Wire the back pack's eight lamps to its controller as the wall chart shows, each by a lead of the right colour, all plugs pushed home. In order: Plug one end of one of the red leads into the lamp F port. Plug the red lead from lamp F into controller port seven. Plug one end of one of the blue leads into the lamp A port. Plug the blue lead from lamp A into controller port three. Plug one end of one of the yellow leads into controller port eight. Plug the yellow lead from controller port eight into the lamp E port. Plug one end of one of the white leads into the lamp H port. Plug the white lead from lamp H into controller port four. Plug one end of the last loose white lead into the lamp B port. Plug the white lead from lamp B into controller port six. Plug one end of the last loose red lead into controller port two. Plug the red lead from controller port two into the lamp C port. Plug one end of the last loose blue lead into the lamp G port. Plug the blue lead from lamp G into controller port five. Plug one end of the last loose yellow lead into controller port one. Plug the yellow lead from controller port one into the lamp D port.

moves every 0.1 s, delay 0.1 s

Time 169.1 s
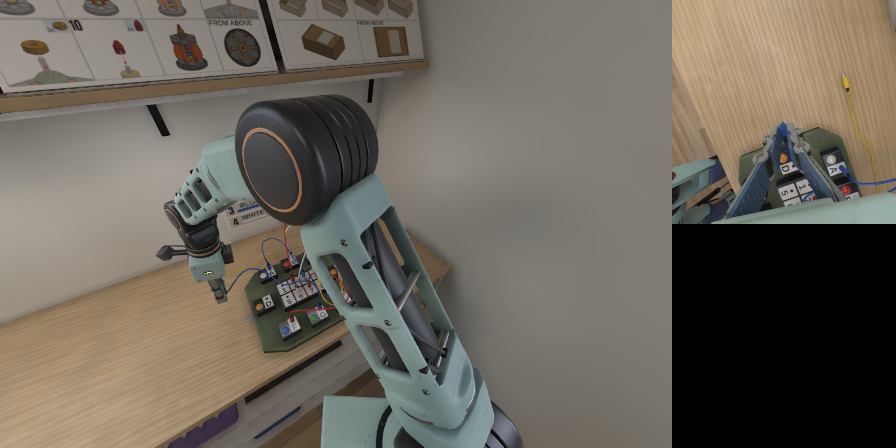C542 R427638334498600499456500590011e491521293 E502542

R534496511510494481500
R539500511510494482500
R541504511509495485500
R540508510508496488500
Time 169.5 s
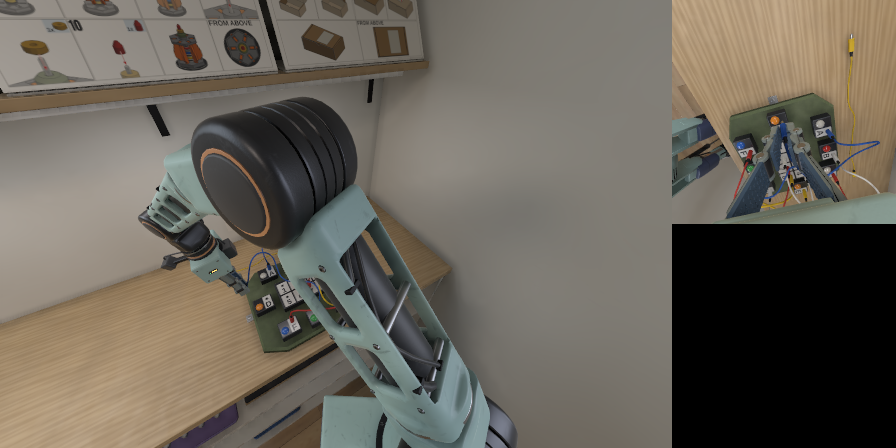C542 R444637339522596514449499586011e488520288 E502542

R537511509506497491500
R533513507504497494500
R528513505503498496500
R521513504502499497500
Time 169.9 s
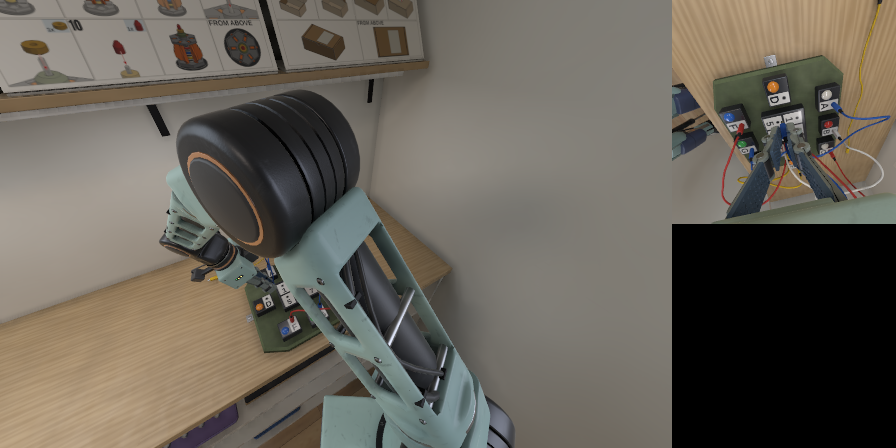C542 R457641342530593521445499584011e489519286 E502542

R514514502501499498500
R507514501
R503513500
R500510500
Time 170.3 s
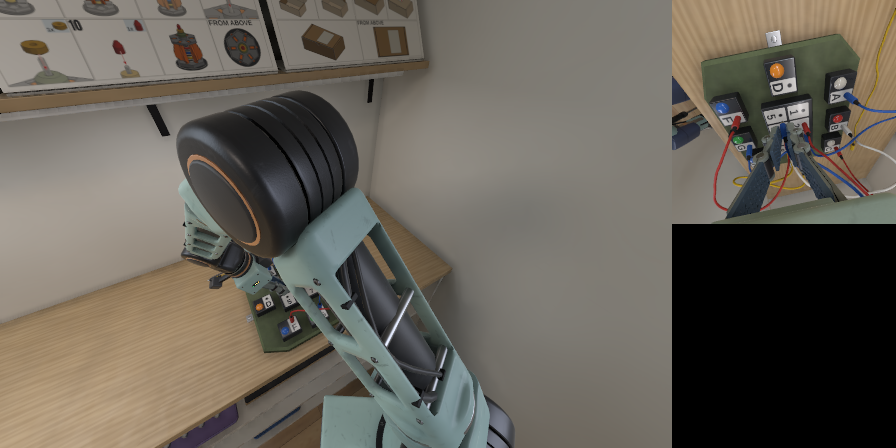C542 R463648343532592523444499583011e487520287 E502542

R499506500
R500503500
hold
hold
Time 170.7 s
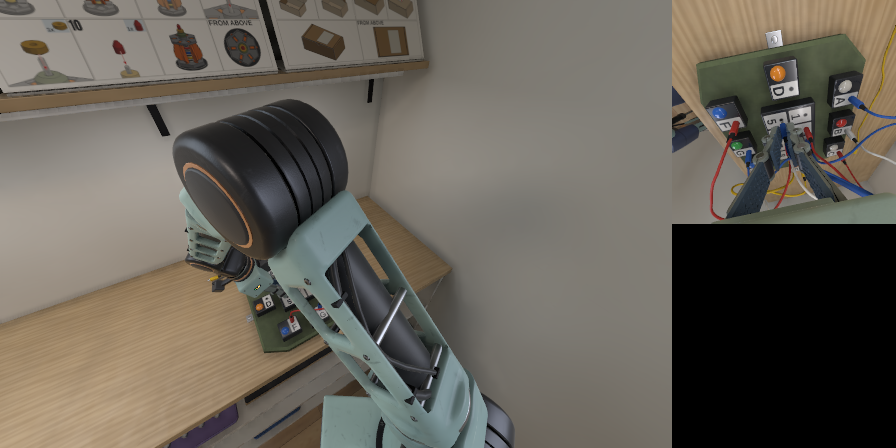C542 R463650343532592523444499583011e487521288 E502542

hold
R499502499502500497500
R498504499503500495500
R498508499
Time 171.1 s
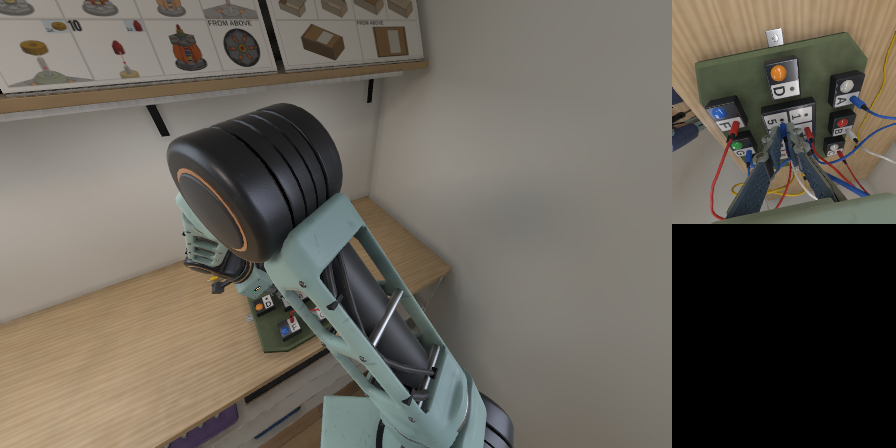C542 R462650343536590525444499583011e484523287 E502542

R500510500501500499500
R501511500
R500512500
R500511500
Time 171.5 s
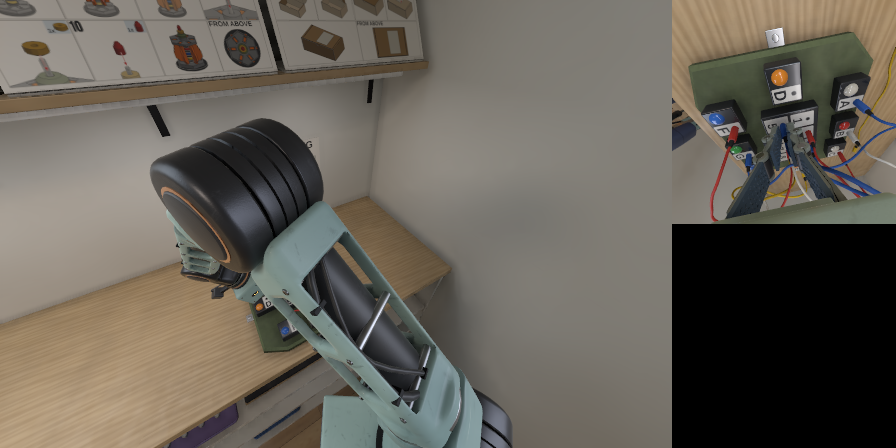C542 R462653343537589526444499583011e481525288 E502542

hold
R500505501
R500503501
R500502501
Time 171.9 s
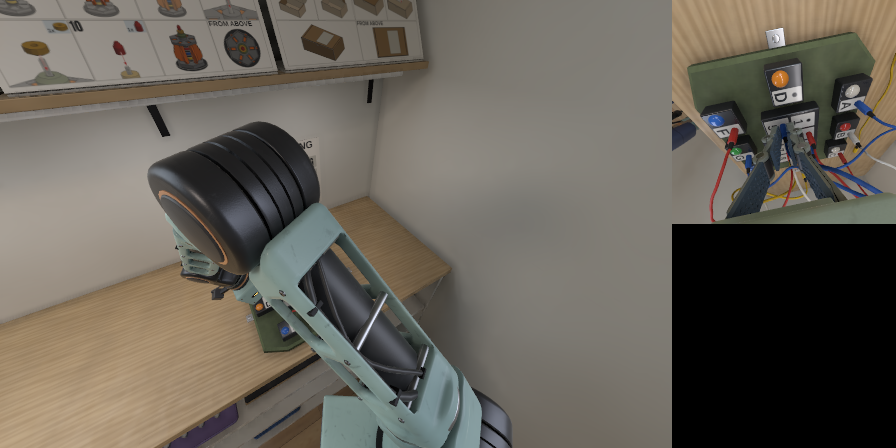C542 R462653343537589526444499583011e481525288 E502542

hold
hold
R500500501
R500499501
R500498501
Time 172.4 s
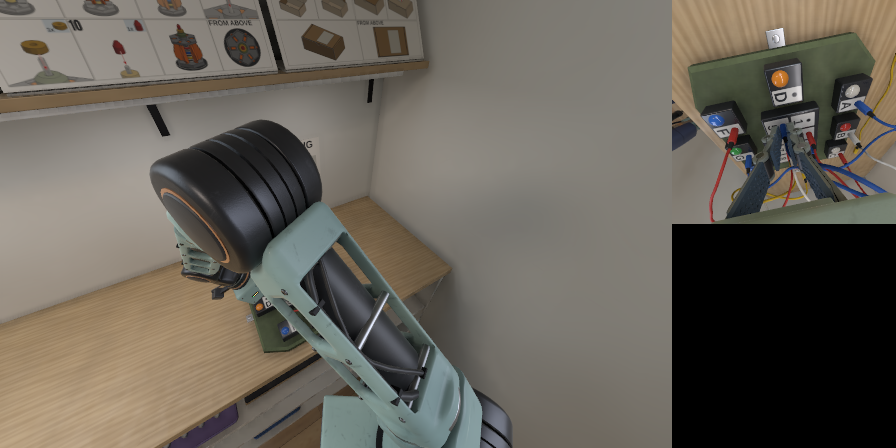C542 R462653342537590525444499583011e482524288 E502542

hold
hold
R500500500
R500502500500500500514
R500502500500500500510
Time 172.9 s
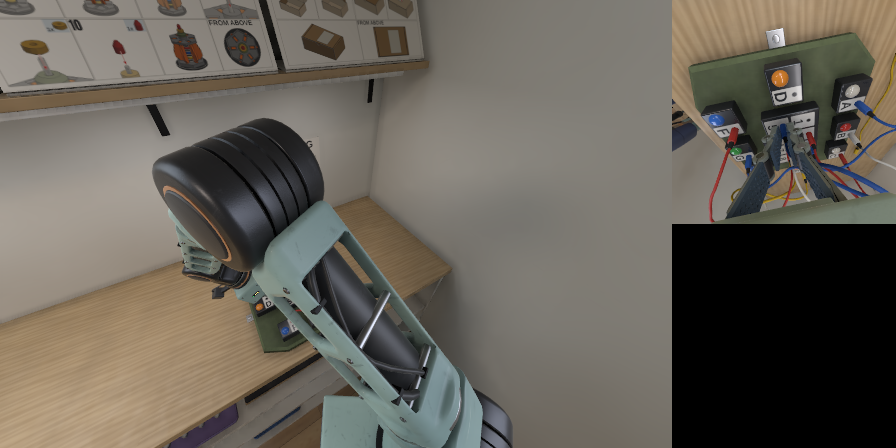C542 R462653343536590525444499583012e482524288 E502542

R500502500
hold
R500499500
R499493499
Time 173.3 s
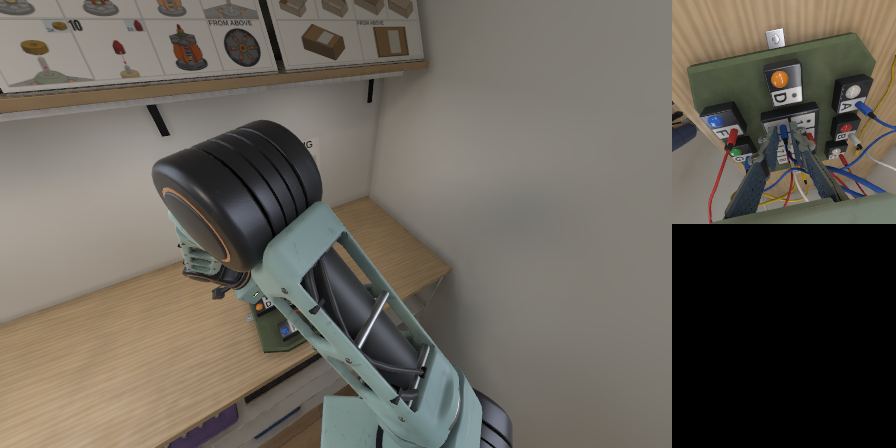C542 R462654343536590525444499583021e482525288 E502542

R497485497
R495475497500499500500
R495465498499497501500
R497454501496493501500
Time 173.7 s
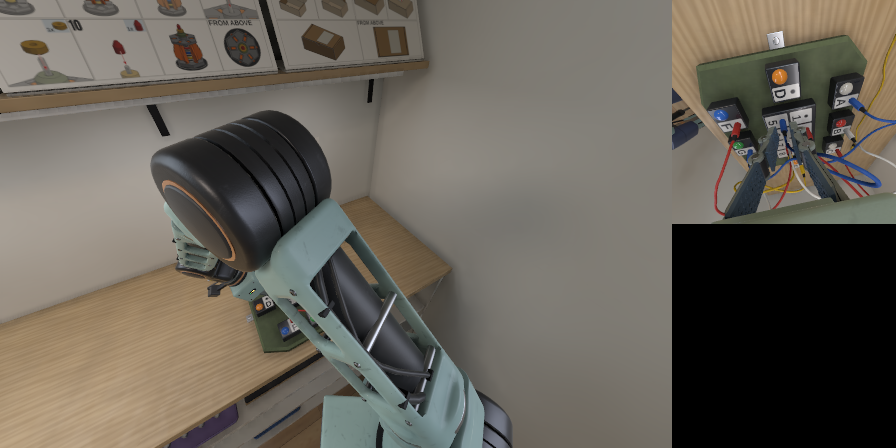C542 R461646342536590526443499582021e487520285 E502542

R501446505494489502500
R505443508492485502500
R508444509491482502500
R510449511489480502500
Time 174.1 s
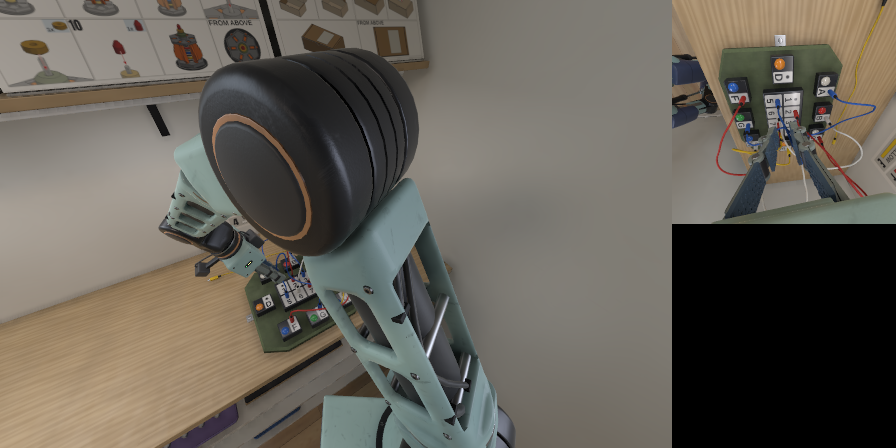C542 R461623344528593523429504570021e502510280 E502542

R512454512488478502500
R514462514489476500500
R516469516490475499500
R516477519492475498500
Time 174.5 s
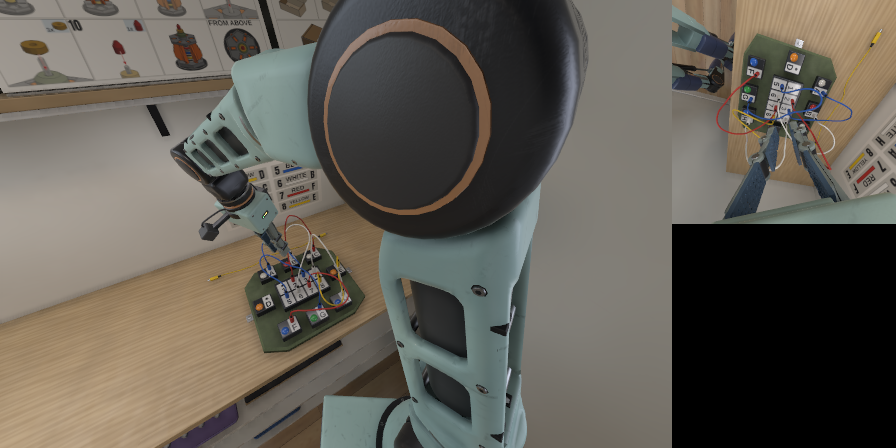C542 R467604350519597516409511541021e513506279 E502542

R517481523494475498500
R518487527495474497500
R520492530497473497500
R520497532498473497500
